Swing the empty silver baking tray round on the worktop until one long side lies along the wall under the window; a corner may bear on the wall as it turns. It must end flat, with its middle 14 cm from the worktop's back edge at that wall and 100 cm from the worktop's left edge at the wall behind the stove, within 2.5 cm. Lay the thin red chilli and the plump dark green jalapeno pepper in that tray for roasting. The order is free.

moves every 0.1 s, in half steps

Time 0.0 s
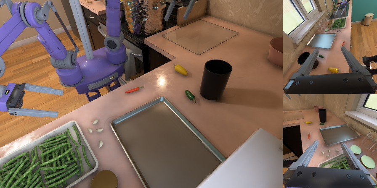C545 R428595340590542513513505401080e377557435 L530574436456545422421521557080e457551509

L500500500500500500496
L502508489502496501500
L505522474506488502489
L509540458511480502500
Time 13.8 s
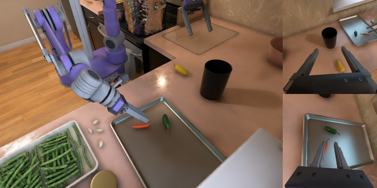C545 R495627346564576499538467413028e397563431 L557586423521564426404500472080e449550511

R553502507435462521500
R553502507434460526496
R553502507437460530500
R552500508439460534496
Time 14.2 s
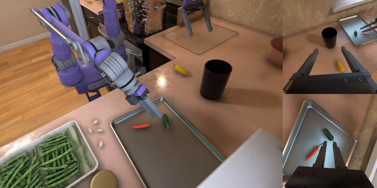C545 R507628347552582477568444453020e402563435 L557586423521564426404500472080e449550511

R552500508444458537500
R552502506446458541500
R552502506448458545500
R552498508450458549500
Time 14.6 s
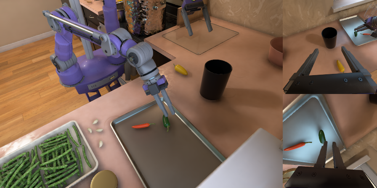C545 R519628349537582457591459502016e411567436 L557586423521564426404500472080e449550511

R550498507454460554500
R549500506458460556500
R546504507463464552500
R540508505469468549500
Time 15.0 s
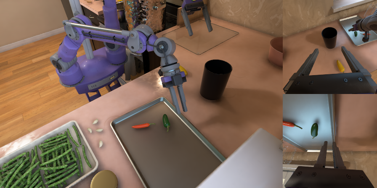C545 R530628350520578440593505537016e425578436 L557586423521564426404500472080e449550511

R529514503475474544500
R522520500479480534500
R508520498487490520500
R497520498
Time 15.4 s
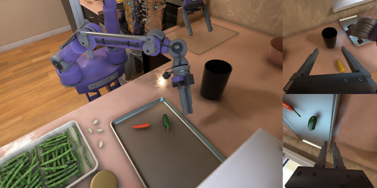C545 R534632351510572431581534547016e434587437 L557586423521564426404500472080e449550511

R497512498500500500500
R498504499
hold
hold
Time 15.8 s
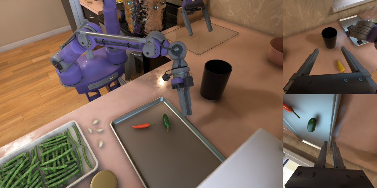C545 R534633350510572431581534547016e433586437 L557586423521564426404500472080e449550511

R497510498
R495520497
R493522496
R495520497
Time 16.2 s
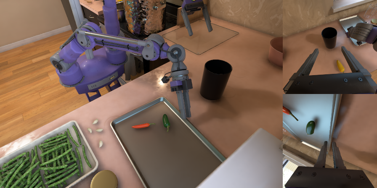C545 R533637350510572431581534547016e433586437 L557586423521564426404500472080e449550511

R497514498
hold
hold
R500500500500500500484
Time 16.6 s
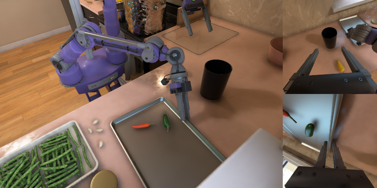C545 R533639350510572431581534547016e432585436 L557586423521564426404500472080e449550511

hold
hold
hold
R499498502500498500500
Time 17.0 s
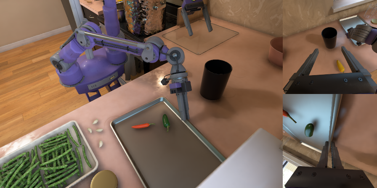C545 R533639350510572431581534547009e432585436 L557586423521564426404500472080e449550511

R496498514500490500500
R493498529500480500500
R488498540502470501500
R485498543502464501500
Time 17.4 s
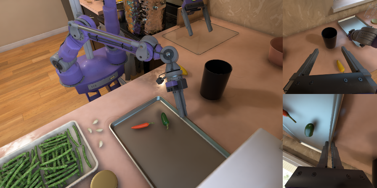C545 R531639355520572433574534558009e425576439 L557586423521564426404500472080e449550511

R482498541502464501500
R479498539499464502500
R475498534499464502500
R474500531500464500500
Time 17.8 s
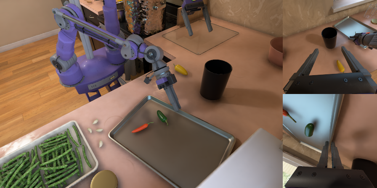C545 R527639363537572441555534576009e413565443 L557586423521564426404500473080e449550511

R472500524502464501500
R470500516501464503500
R473498511500468500500
R478498507500474500500
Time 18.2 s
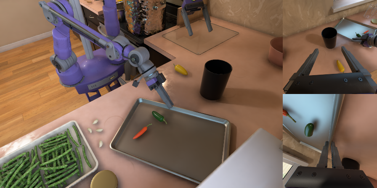C545 R520639368551572453533534588009e403560445 L557586423521564426404500473080e449550511

hold
R497498501499496502500
hold
hold
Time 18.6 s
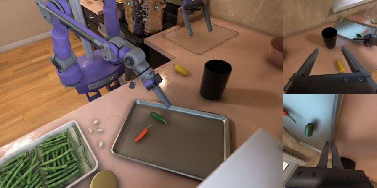C545 R519638368553572456528534590009e402559445 L557586423521564426404500472080e449550511

R494500501500492500500
R488500499500484500500
R480500494499474502500
R475500488499466502500
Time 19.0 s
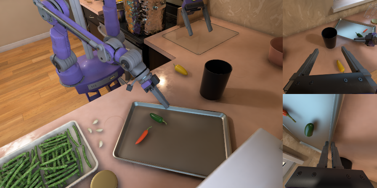C545 R517639367558572462518534592009e399558445 L557586423521564426404500472080e449550511

R473500482500464500500 L500500500
R473500475502462501500
R475500466499462502500
R476500460499462502500
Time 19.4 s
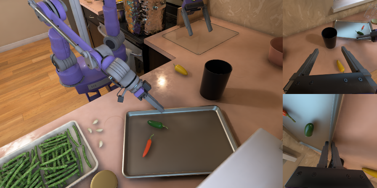C545 R511639362566572479493534594009e398559441 L557586423521564426404500472080e449550511

R477500456499462502500
R480500448498462499500
R482500440498464499500
R487500433499464502500
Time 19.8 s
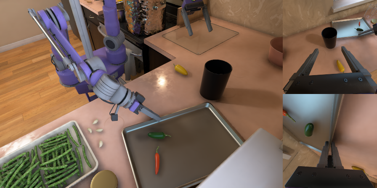C545 R506639351570572499467534588009e401565430 L557586423521564426404500472080e449550511

R494500426499464502500
R500500425500468500500
R502500439498476499500
R502500458498484499500
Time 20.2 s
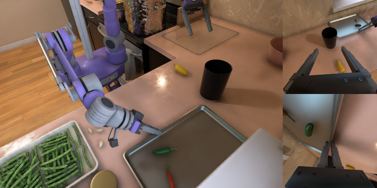C545 R505639336568572515447534578009e407582414 L557586423521564426404500472080e449550511

R502500479
hold
hold
hold
hold
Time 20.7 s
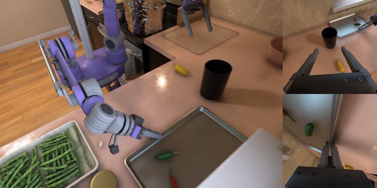C545 R506638333567572517445534576009e409586410 L557586423521564426404500472080e449550511

R502500501499498502514
R502500501499498502509
R502500501498500499500
hold
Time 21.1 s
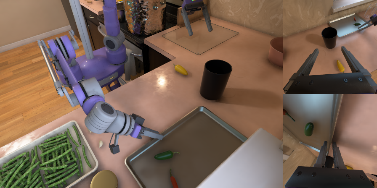C545 R506639333567572517444534576018e409586410 L557586423521564426404500472080e449550511

R497496501
R496488502
R491474511
R482458519
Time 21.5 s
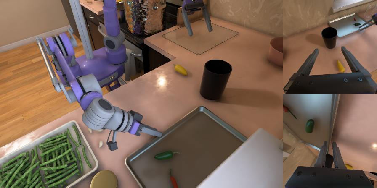C545 R505636334567572517444535576018e408584412 L557586423521564426404500472080e449550511

R473446530500500500528
R464440539
R456436548500500500540
R449432555502500501540
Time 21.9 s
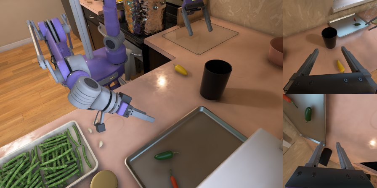C545 R496621344567572517444535576050e401571421 L557586423521564426404500472080e449550511

R445432557502500501537
R445434557
R453446548
R469464532
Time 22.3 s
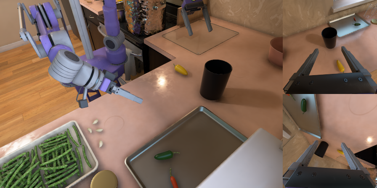C545 R485608355567572517445534576080e392560434 L557586423521564426404500472080e449550511

R484480516
R494494506
R499500502
hold
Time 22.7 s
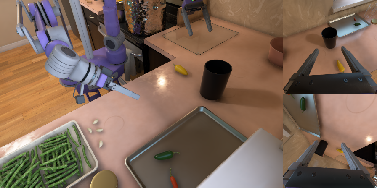C545 R483606357567572517444534576080e391558437 L557586423521564426404500472080e449550511

hold
hold
hold
hold
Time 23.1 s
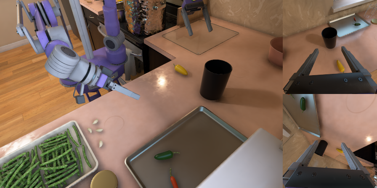C545 R483606357567572517444534576080e391558437 L557586423521564426404500472080e449550511

hold
hold
hold
hold
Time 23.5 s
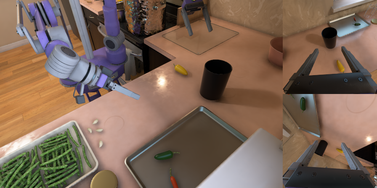C545 R483606357567572517444534576080e391558437 L557586423521564426404500472080e449550511

done
